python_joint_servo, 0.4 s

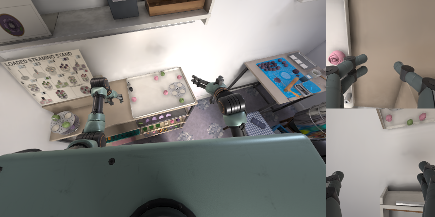R joints -18 19 140 3 -56 -73, 501 -269 1199, 91 0 -42, 0 100 0, 126, tips 0 -75 146, 12 74 147, -12 74 147. L joints 18 10 78 9 -91 -77, 537 317 947, 8 2 -100, -26 97 0, 45, tips 0 32 145, 12 -31 146, -12 -31 146. Torso joints 918. Base. Camera 116 -3 1658, 43 -3 -90, -7 -100 0
right.servo_j([-0.313, 0.334, 2.438, 0.049, -0.984, -1.269])
right.gripper.move(0.126)
right.move_thumb(0.000, -0.075, 0.146)
right.move_index(0.012, 0.074, 0.147)
right.move_middle(-0.012, 0.074, 0.147)
left.servo_j([0.323, 0.178, 1.354, 0.150, -1.593, -1.346])
left.gripper.move(0.045)
left.move_thumb(0.000, 0.032, 0.145)
left.move_index(0.012, -0.031, 0.146)
left.move_middle(-0.012, -0.031, 0.146)
torso.move(0.918)
base.move(0.000, 0.000, 0.000)

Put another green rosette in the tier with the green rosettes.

right.servo_j([-0.316, 0.328, 2.442, 0.047, -0.984, -1.273])
left.servo_j([0.320, 0.180, 1.358, 0.152, -1.594, -1.346])
left.gripper.move(0.046)
base.move(-0.013, -0.067, -0.229)
